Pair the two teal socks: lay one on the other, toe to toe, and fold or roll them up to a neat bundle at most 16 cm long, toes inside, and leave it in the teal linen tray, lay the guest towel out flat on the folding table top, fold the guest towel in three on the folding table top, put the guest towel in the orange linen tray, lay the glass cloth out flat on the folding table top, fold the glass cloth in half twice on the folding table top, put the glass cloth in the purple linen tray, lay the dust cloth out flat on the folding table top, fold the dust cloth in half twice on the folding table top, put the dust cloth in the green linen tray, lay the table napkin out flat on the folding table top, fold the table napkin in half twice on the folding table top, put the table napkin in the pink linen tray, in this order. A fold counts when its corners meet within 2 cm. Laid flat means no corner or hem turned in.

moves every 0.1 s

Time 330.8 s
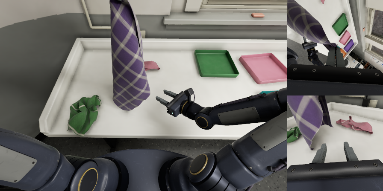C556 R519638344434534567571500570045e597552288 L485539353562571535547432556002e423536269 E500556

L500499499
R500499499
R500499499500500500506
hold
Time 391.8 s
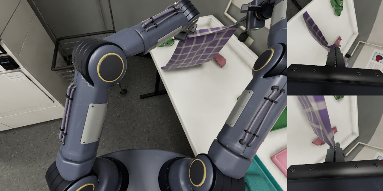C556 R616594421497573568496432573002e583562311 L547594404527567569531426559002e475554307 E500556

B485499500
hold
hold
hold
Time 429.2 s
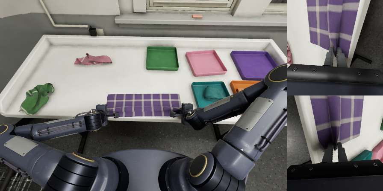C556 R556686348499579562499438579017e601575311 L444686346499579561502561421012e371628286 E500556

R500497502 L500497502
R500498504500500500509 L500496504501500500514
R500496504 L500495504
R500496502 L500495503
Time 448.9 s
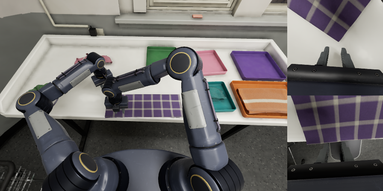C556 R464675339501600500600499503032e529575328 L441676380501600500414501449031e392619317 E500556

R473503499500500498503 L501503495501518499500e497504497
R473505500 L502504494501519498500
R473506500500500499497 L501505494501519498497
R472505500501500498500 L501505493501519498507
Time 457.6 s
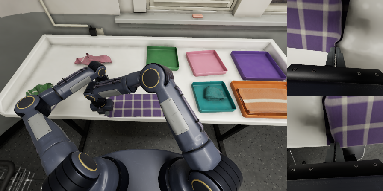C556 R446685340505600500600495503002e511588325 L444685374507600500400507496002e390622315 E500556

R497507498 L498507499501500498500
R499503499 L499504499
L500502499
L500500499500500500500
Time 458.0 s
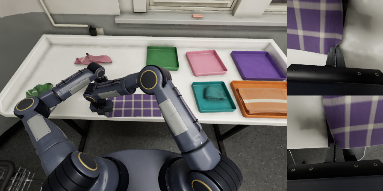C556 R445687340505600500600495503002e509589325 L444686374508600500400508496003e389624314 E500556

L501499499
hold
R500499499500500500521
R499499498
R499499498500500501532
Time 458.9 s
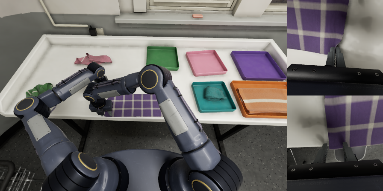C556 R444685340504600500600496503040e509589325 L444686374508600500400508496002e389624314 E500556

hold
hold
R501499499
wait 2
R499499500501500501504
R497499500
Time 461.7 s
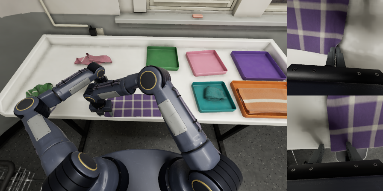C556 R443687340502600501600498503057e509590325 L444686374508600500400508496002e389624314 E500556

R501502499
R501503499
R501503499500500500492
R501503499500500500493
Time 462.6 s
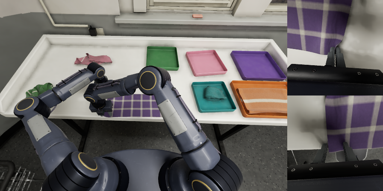C556 R443688341502600501600498503042e508590325 L444686374508600500400508496002e389624314 E500556

R501502499499500500495
R502502499
R503502499499499500496
R504502499
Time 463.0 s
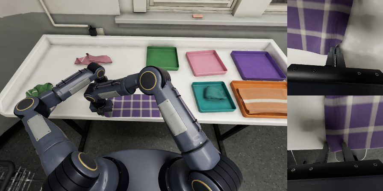C556 R444688341503600500600497504033e509591326 L444686374508600500400508496002e389624314 E500556

R504502499500500500495
R504502499
R503502498500500500495
R504502499
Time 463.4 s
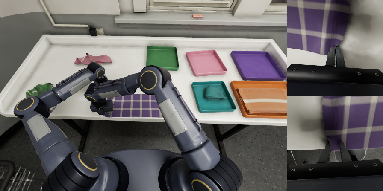C556 R444688341503600500600497503024e509590326 L444686374508600500400508496002e389624314 E500556

R504502499500500499495
R504503499
R504503498500500499494
R505502498500500498500
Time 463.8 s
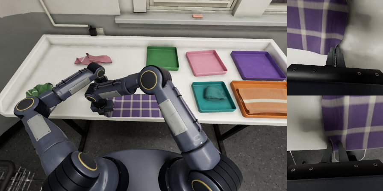C556 R445688341504600500600496503015e509590326 L444686374508600500400508496002e389624314 E500556

R505502499500500498495
R505503499500500498500
R505503499500500498496
R505502499
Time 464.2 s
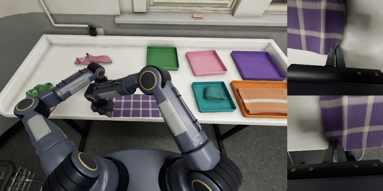C556 R446688341507600500600493503009e509590325 L444686374508600500400508496002e389624314 E500556

R504503498500500499497
R504503498
R504503498499499500497
hold
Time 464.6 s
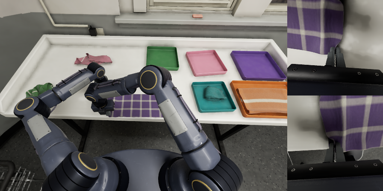C556 R447687341507600501600493504005e509589325 L444686374508600500400508496002e389624314 E500556

hold
R501501498500500500497
hold
R501502498
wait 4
R500502498500501500514
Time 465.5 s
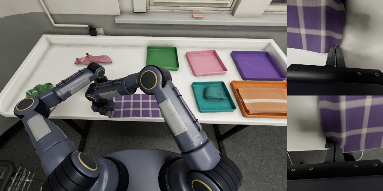C556 R447688341507600500600493504002e509590325 L444686374508600500400508496002e389624314 E500556

R498500498500501501522 L501500499
R496499497500500502500
R495497497500500502531 L501500498
R495496498
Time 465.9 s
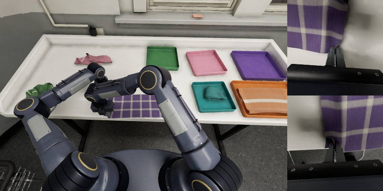C556 R446687340505600500600495503012e509589325 L444686374508600500400508496002e389624313 E500556

R496494499500500501530 L500499498
R496494499 L500499498e500504499
R496494499500500500505
R497495499 L501500498
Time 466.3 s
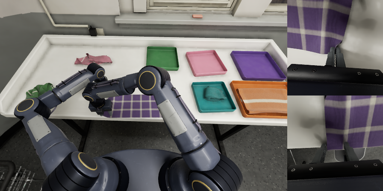C556 R443686340505600500600495503046e508589324 L444687373508600500400508496002e389625313 E500556

R498497499 L500500498
hold
hold
R501499499
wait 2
R499500500500500501496 L500499498
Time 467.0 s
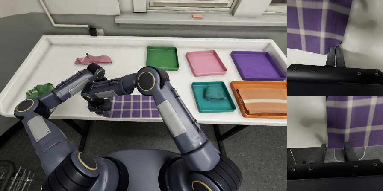C556 R443685340505600500600495503046e507589324 L443687373508600500400508496002e388625313 E500556

R497501500 L498499498
R497503500
R498504499500500501505 L498499499
R499504500 L499499499
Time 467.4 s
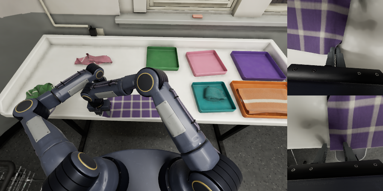C556 R441687340504600500600496503041e506591324 L442687373508600500400508496002e388625312 E500556

R500504500 L499500499
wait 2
L501499499
hold
R501500499
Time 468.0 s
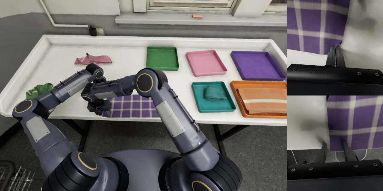C556 R441688341504600500600496503041e506592324 L442687373508600500400508496002e388625312 E500556

R501502499
R501503499
R501504499
R501505499
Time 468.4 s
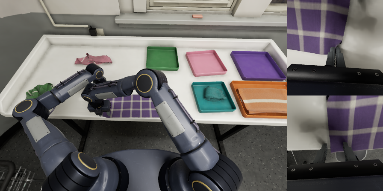C556 R441688341504600500600496503041e506592324 L442687373508600500400508496002e388625312 E500556

hold
hold
R501504499500500500500
hold
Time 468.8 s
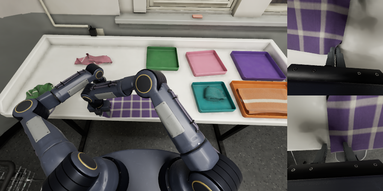C556 R441689341504600500600496503041e505592324 L442687373508600500400508496002e387625312 E500556

R501503499
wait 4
R502503499500500500496
R503504499501500500500
R504503499501500500492
R505503499500500499495
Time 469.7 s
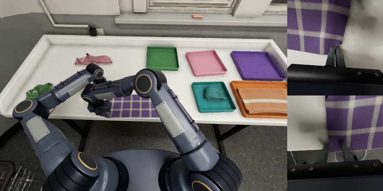C556 R441688341505600501600495503033e505592324 L442687373508600500400508496002e387625312 E500556

R505503499500500499494
R505504499
R505504499500500499495
R505503499
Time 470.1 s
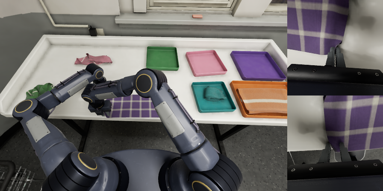C556 R443688341506600501600494503023e506592324 L442687373508600500400508496002e387625312 E500556

R505504498500500499496
R505504498500500498500
R504504498
hold
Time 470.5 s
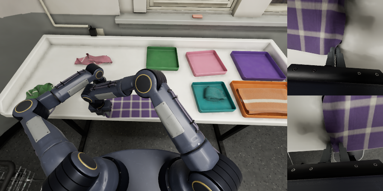C556 R443688341508600501600492503019e505592324 L442687373508600500400508496002e388625312 E500556

hold
hold
R504503498500500499496
R505503498499500498500
R506503498499500498492
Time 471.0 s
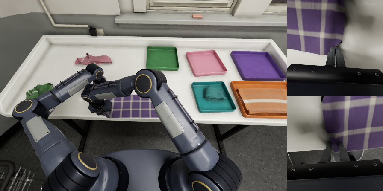C556 R444688341509600501600491503019e505592324 L442687373508600500400508496002e388625312 E500556

R507503498
R507503499500500499494
R506503499
R505503499500500500497
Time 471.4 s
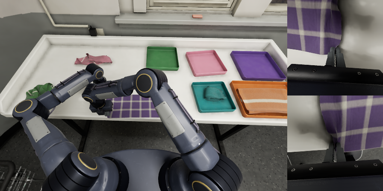C556 R445688341510600500599490503003e506591324 L442687373508600500400508496002e388625312 E500556

hold
hold
hold
R503502499500500499497
hold
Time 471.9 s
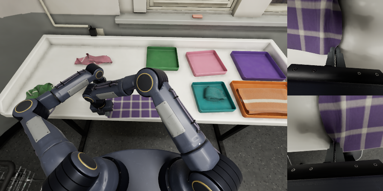C556 R446688341510600501599490503003e506591324 L442687373508600500400508496002e388625312 E500556

R502503499
hold
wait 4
R502498499 L501496499
R503493498499500501500 L501492499
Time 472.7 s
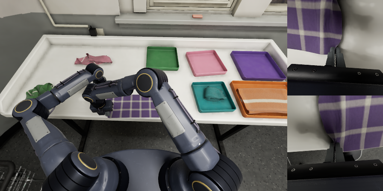C556 R446688341510599500599490503003e506591324 L442686373508600500400508496002e388625312 E500556

R504487499499500503500 L503488499500500501500
R504483499500501505500 L504486499500500503500
R506482498500500507500 L507485499500500506500
R509483498500500509500 L509484499500500508500e512489513
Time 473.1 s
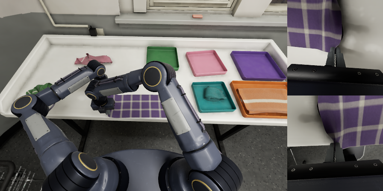C556 R448681340502600500600498503003e512585325 L444681373503600500400503496002e389620314 E500556

R512484499499500509500 L512484499500500510500
R513485499499500509500 L513485499500500510500
R512489499499500507500 L511488499499500508500
R509492499500500505500 L509491499499500505500
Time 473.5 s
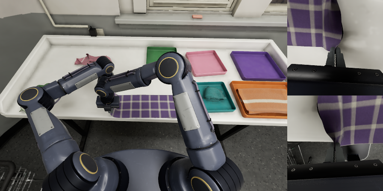C556 R452677340491600499600509503003e523578327 L448676373491600499401491496002e395616320 E500556

R504496499500500503500 L505495499
R502498499
hold
hold
R504498499500500502500 L505496499501500503500
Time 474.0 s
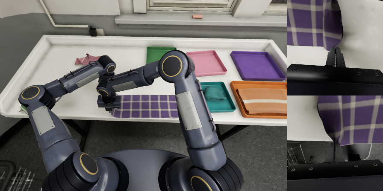C556 R453676340489599499599511503003e525577327 L449675373490599499401490496002e396615321 E500556

R508497499500500505500 L511494499501500505500
R513495499501500508500e525496504 L518491500500500508500
R516494500501500509500 L521491500500500509500
R518494500500500510500 L523491499500500511500
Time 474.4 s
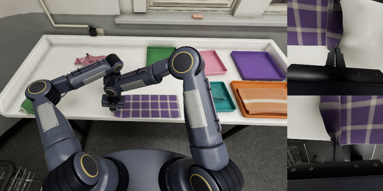C556 R457674340480598500598520503003e534574328 L455672373480598499402480496002e404611326 E500556

R518495500500500510500 L523492498500501511500e533481517
R518498499500501510500 L523495499500501510500e535478516
R518499499500501509500 L523497499500500510500e537479514
R519499499499501509500 L524498499500500509500e539483512
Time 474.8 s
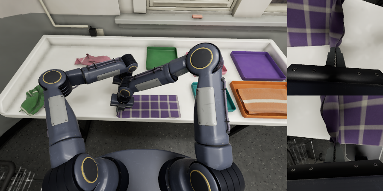C556 R464674341467594500594533502003e546573329 L464671373466594499406466497002e417603333 E500556

R520499499500500510500 L525499499500501509500e541485511
R521499499500500510500 L525498499500501510500e543487509
R519499499500501509500 L523498499500501509500e542489507
R516500498499501507500 L518500499500501507500e535493504
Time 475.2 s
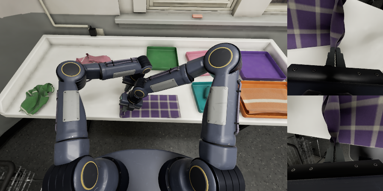C556 R472673341454589500589546502003e560573329 L473670373454589500411454498002e434597337 E500556

R511499499500500505500 L513499499500500505500e525495503
R505499499500500503500 L506499499500500503500
R501500499
hold
